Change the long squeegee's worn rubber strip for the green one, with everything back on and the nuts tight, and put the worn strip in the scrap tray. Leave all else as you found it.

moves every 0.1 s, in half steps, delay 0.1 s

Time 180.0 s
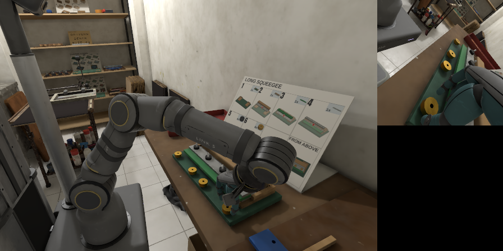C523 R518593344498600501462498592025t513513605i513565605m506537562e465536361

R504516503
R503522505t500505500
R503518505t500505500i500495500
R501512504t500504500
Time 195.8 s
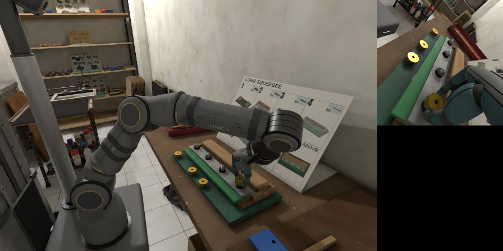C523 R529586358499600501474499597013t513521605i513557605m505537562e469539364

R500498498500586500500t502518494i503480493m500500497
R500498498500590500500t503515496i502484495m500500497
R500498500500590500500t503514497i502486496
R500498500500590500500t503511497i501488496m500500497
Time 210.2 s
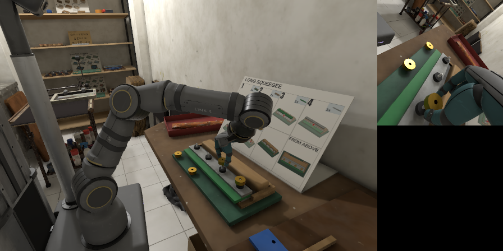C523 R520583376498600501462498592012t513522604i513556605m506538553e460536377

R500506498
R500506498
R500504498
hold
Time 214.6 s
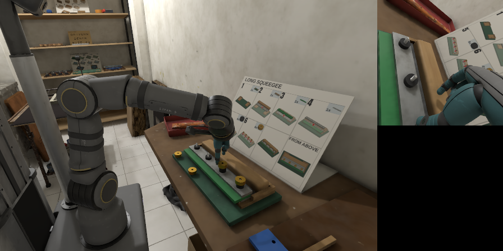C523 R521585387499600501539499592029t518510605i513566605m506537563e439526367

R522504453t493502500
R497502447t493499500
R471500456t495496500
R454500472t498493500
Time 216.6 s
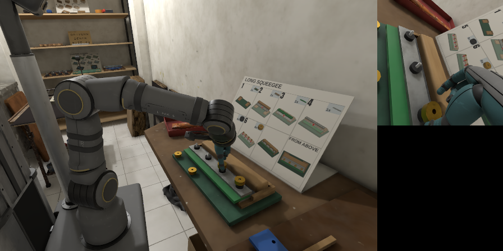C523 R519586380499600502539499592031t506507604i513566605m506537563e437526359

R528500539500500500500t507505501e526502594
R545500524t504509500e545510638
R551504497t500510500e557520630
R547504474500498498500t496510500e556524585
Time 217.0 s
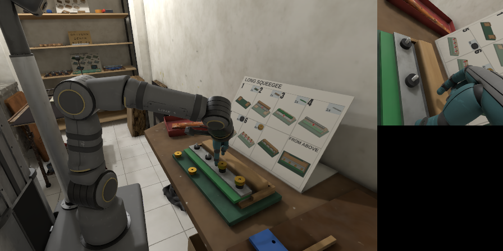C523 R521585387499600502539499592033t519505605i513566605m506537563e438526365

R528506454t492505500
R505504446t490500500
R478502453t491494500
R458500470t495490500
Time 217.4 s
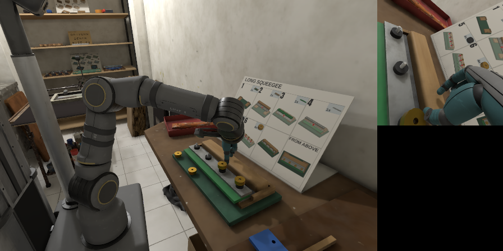C523 R526586383500600501538499592016t514523604i513566605m506537563e445529375

R451500500500500500500t498489500e437480375
R457502525t503490501e445490362
R480500543t507494501e472498414
R505498552t509500501e502500511
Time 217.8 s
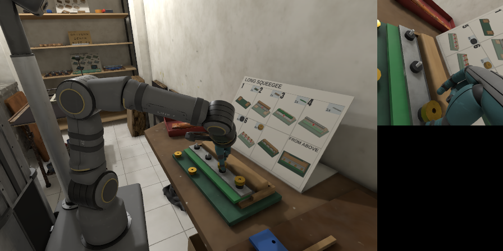C523 R519586380500600501539499592030t505508603i513566605m506537563e437526359

R529496544t508505501e528504606
R546496528t504509500e545514638
R551498501t499512500e555522617
R545500475t494511500e552522572
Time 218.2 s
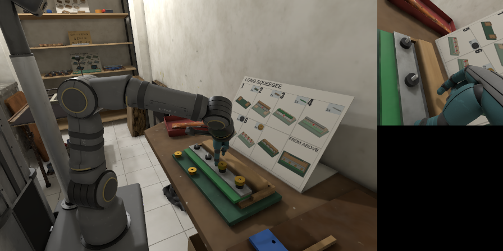C523 R521585387499600501539499592034t520505604i513566605m506537563e439527367

R524502454t492506500
R501502445t491501500
R476500453500500498500t493496500
R457504470502500500500t495492501
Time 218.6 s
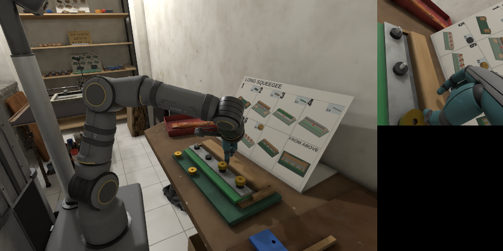C523 R526585383500600501539499592017t514522603i513566605m506537563e445529376

R451506500t500490501e439480384
R458506519t504490501
R479500504500500500500t509495501
R500496478t510500501
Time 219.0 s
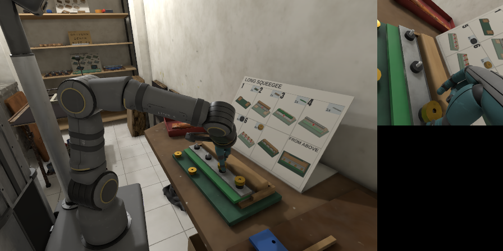C523 R520586380499600502539498592028t503511604i513566605m506537563e437526361

R509496469t508503501
Rt503503500
R504498490t500503500
hold
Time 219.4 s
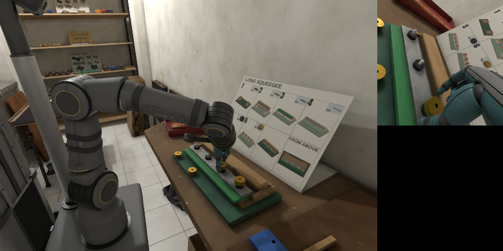C523 R519586377500600502539498592029t514509605i513566605m506537563e437526361

hold
Rt499501500
Rt499505500i500495500
R502502498500504500500
R500502498500490500500t500505500i500495500
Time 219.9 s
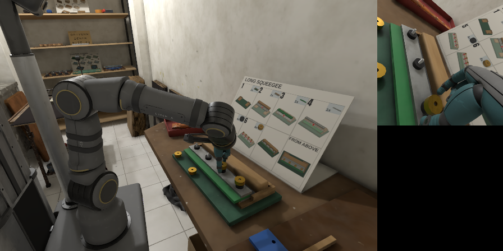C523 R519586377500600502539498592027t513512605i513566605m506537563e437526361

R500502498498464500500t500504500i500496500e545512569
R502502500500438500500t500504500i500496500
R504502501500418500500t500504500i500496500
R502504498502406500500t500505500i500496500
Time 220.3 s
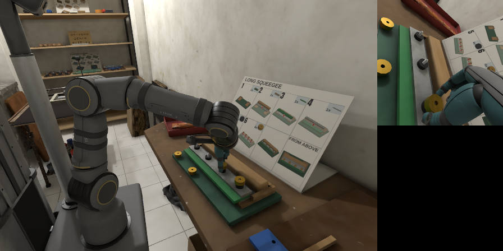C523 R519586376500600501524499597018t513518605i513560605m506537563e442527369

R502504498502418500500t500505500i500496500
Rt500501500i500499500
R500502500502478502500t501510497i502489497m500500498
Rt501520494i503479493m500500497
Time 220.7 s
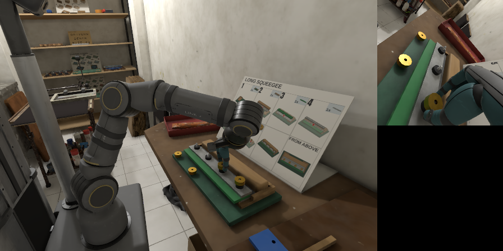C523 R520586376499600501479499598014t513521605i512558606m506537563e456533376

R500500498500516500500t502526490i504474489
R500498498500544500500t502517495i503482494m500500497e463482493
R500498498500568500500t502510497i501489497m500500497
R500498498500582500500t503511497i498488496
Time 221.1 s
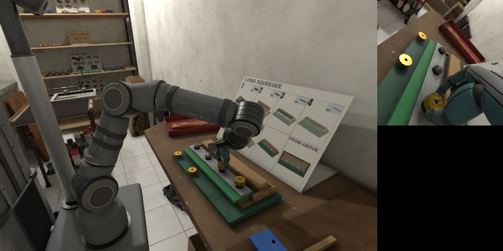C523 R520586376499600501485498599011t512523604i517556605m506537560e455532376

R500496498500586500500t503510497i499489497m500500497
R498500498500586502500
R498502498500586502500t502512497i501488497m500500497e404486343
R500502500502586500500t502515496i502485495
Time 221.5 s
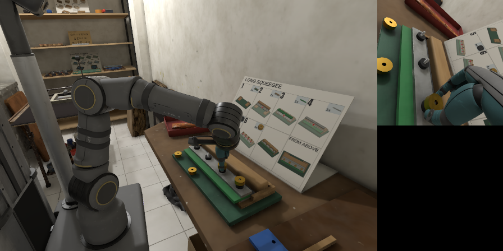C523 R519586376499600501531499595012t513522604i513556605m506537556e440527366

R502498500501586496500t503516495i503482494m500500498
R502496500499586496500t504518494i504479493m500501498
R502496500499586496500t504521493i504478492
R504496501500586498500t504524491i504476490
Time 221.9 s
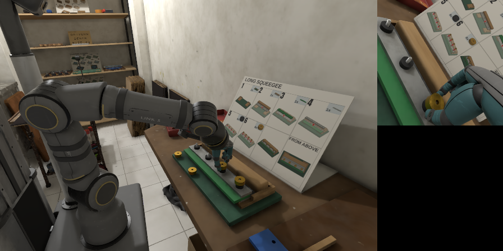C523 R520587377500600502573499569011t512523604i513556605m506537554e428527348

R502498500500588498500i503476490
R502498500500588500500
R502498500498588500500
R502498500498588500500
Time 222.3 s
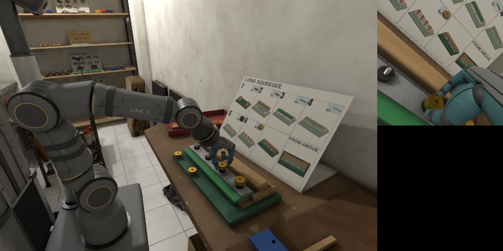C523 R520586377501600502597499526011t513523604i512555605m506538553e421527351

R502498500498588500500
R504498501500588500500
R504498501500588500500
R502498500498588500500
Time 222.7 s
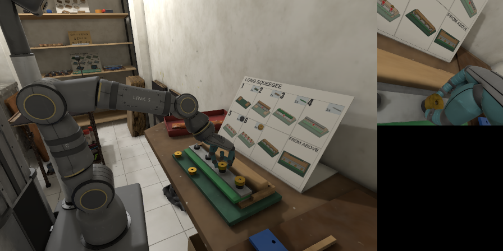C523 R521586378501600501598499483011t512523604i513555605m506538553e421526358

R502498500498588500500
R502498500498588500500
R502498500498590500500
R502498500498590500500
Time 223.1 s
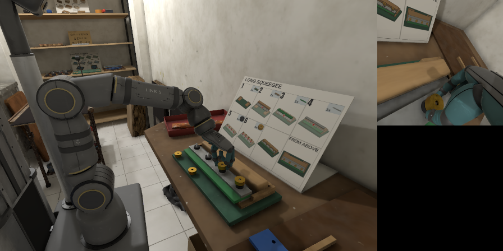C523 R521586378502600500574499433011t511523604i513555605m506538553e428525362

R502498500498590500500
R502498500500588502500t508524491
R502500500500574502500
hold
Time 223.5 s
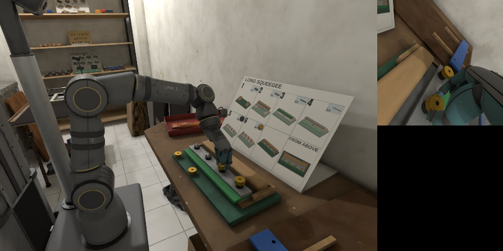C523 R522586377502600499533499406011t509523604i513555605m506538553e440527367

R500498500498522502500t511524491
R500500500500492500500
hold
hold
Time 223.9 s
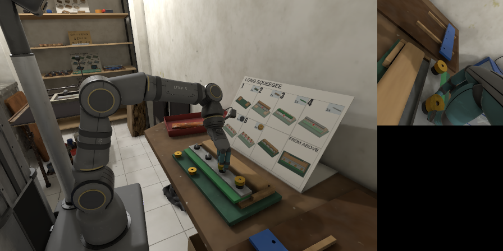C523 R522586377502600499515498401011t508523604i514556605m506538553e444528368

hold
Rt511524491
Rt507515495i501485495
R502498500500504502500t501503500i500497500
Rt500499500i500501500
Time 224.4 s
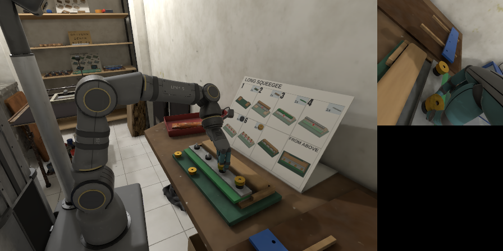C523 R522586377502600499520499402012t509523604i513556605m506538553e443527368

Rt500499500i500501500
Rt501498500i501501500
Rt501498500i500502500
R500492498t502491500i500507500m500499503
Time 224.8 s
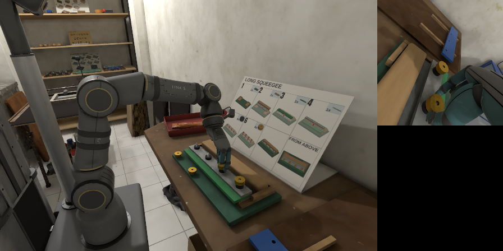C523 R522586377502600499518499402015t509520604i514559605m506538553e444527368

R500474498500498500500t502492500i499509499m500499506
R496466499502480500500t502494501i499506500m500498506
R487474504502446500500t502498500i499501500m500499506
R478490508502410500500
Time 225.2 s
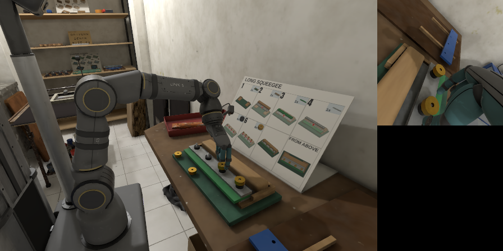C523 R522583377502600499521499402025t511513604i513566605m506537558e442527367

R474502510500388500500m499501503
R472508509500378500500
R470510509500376500500
R468512511500374500500m500500501
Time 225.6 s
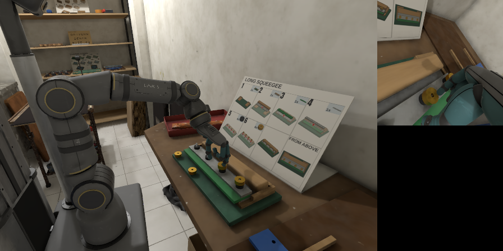C523 R518583379501600501570500428025t512513604i512565605m505537562e426525362

R467514513502374500500
R469518515502374500500e453522421
R469518515502374500500i502494500e482524405
R470518523502372500500i504489500
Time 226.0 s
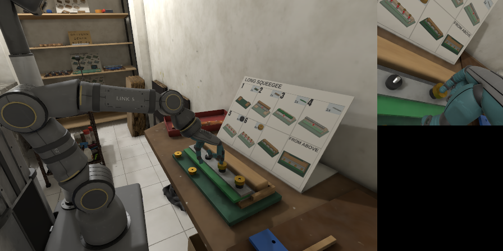C523 R511584380501600501600499491029t512513604i510573605m505537562e412528353

R467520535502368502500i505484500
R463522536499366504500i505481500
R459524539499364506500i506479500e580530404
R461526528497364506500i505479499e596532415
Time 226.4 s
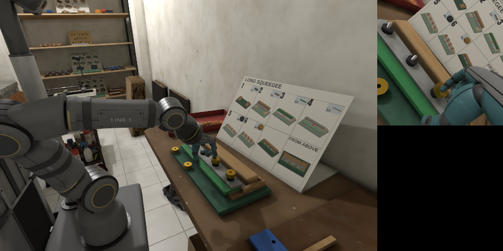C523 R506584381503600503576496564030t512513604i510574605m505537563e414533336

R461530524495364507500i506479499e609532432
R455534525493364507500i506479498e616532449
R450536522491366507500i506480498
R448544517491378507500
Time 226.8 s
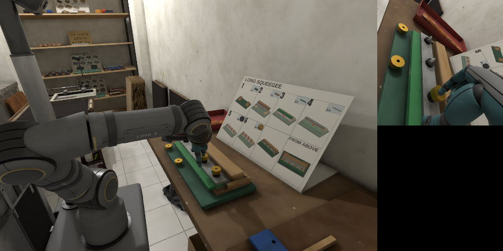C523 R504584383503600506524494597026t512513604i511566604m505537562e429538323

R500498500500516500500t501499500i505488500e485496503
Ri504494502
Ri503500503
Ri501501501
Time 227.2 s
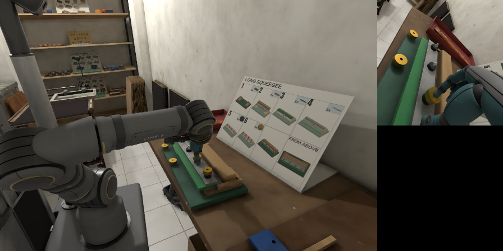C523 R501584384503600508505492600021t513513604i516555604m505537562e433540320

R511502496i500502501
Ri498504501
Ri497505500
Ri496507500
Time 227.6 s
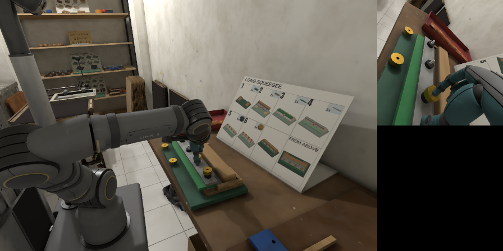C523 R502584384503600507513493599022t513512604i519557606m505537563e431540321

Ri495508500
Rt500501500i495508500
R510490500498504500500t500500501i494511500
R512478500498508500500i494512500
R512474502498526500500i493513500
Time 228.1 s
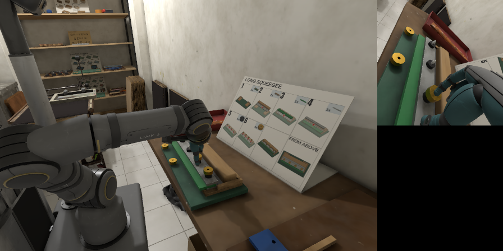C523 R501584383503600507512493599023t513513604i517560605m505537563e432539321

R511478504498550500500i493513500
R509488506496570499500i493514499
R509496508496582499500i492514499
R511500508498588500500i493515499
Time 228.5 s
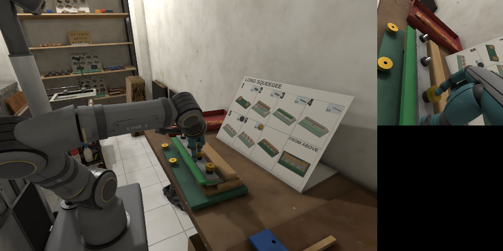C523 R501580385504600504537495593024t513512605i515561605m505537563e426537324

R513502506498590502500i492517499
R515504505498590502500i491519499
R518504503498590502500i491521499
R503504507500588502500i500499500
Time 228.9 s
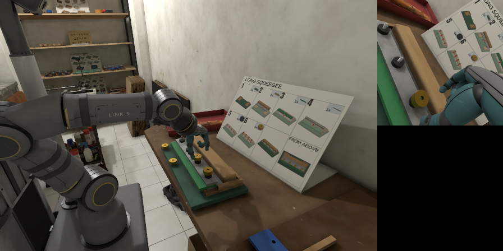C523 R503580386504600501577496564031t513512605i510576605m505537563e414533334

R499500508500588500500i503490501
R501502508500586500500i503489501e476488569
R501502508500586502500i502493500e489488565
R501502508500586502500i501497500
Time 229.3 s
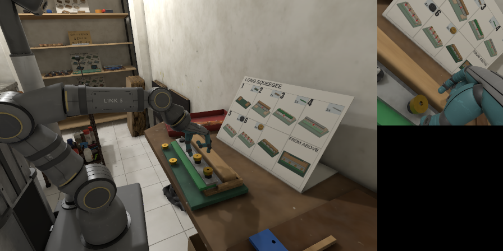C523 R503580388504600498598497520028t513512605i512569605m505537563e407531346

R501500508502586500500
R503500509502586500500
R501502506502584500500
R503506505502572500500
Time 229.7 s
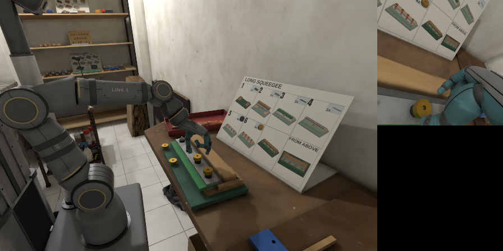C523 R503580390502600498596498471027t513512605i513567605m505537563e408529356

R501510504502556500500
R502510502500536500500
hold
hold
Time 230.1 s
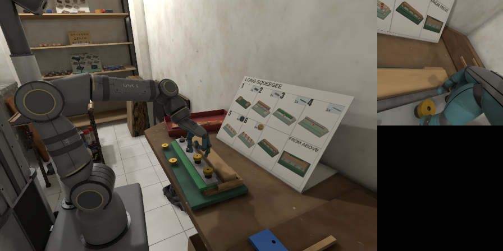C523 R504582391501600498583498445027t513512605i513567605m505537563e414527362

R502502498500502500500
hold
hold
R498510500502496500500t500504499i500496500
R494518501502492500500i500495500
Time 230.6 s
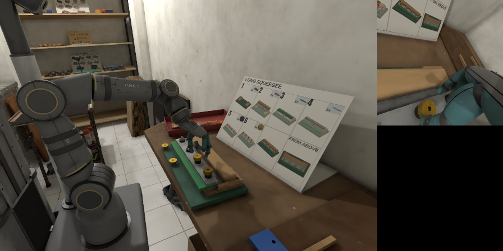C523 R504582390501600498581498442027t513512605i513567605m505537563e415527362

R494522501502490498500t500504499i500495500
R496520501502492498500t500504500i500495500
Ri500495500
Rt500503500
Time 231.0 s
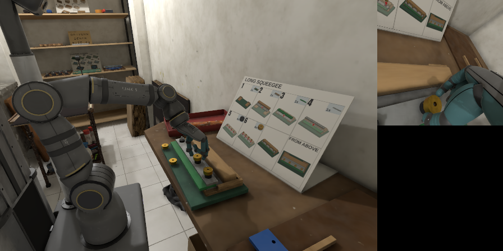C523 R503586391502600499584498446019t513517604i513561605m505537563e413527361

Rt500504500i500495500
Ri500495500
R502500498t500504500i499500500
Rt500504499i501494499
Rt501516495i502483494m500500498
Rt503527490i505472488m500500497
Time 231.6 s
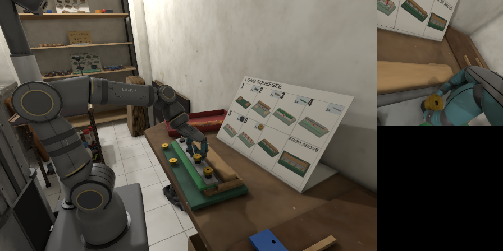C523 R503586391502600499584498446013t513521604i513557605m505537563e413527361

Rt503530488i505470486
Rt504530488m500500497
Rm500500497
Rt503527489i504474489
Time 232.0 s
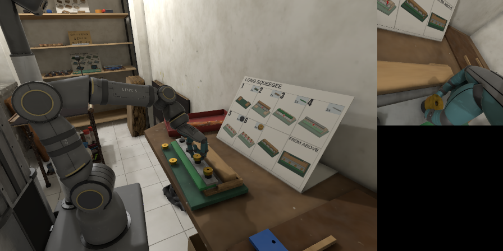C523 R503586391502600499584498446011t513522604i513555605m505537559e413527361

R507500497t502520493i503481493m500500497
R511500494500498500500t501513496i501487496
R520500489500496500500t502515496i501485496m500500498
R525500484t503520494i502483494m500500498
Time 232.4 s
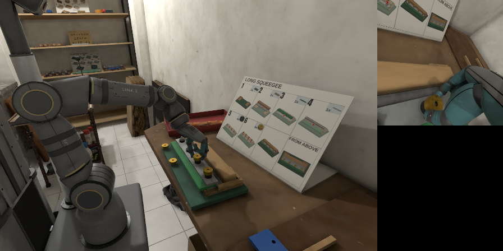C523 R503586391502600499585498447013t513520604i513554605m505537556e413527361

R530500479500496500500t503526492i503483494m500500498
R535502476500496500500t503532489i502484493
R539502472500494500500t504537487i502485493m500501498
R542502469t504541486i503482490
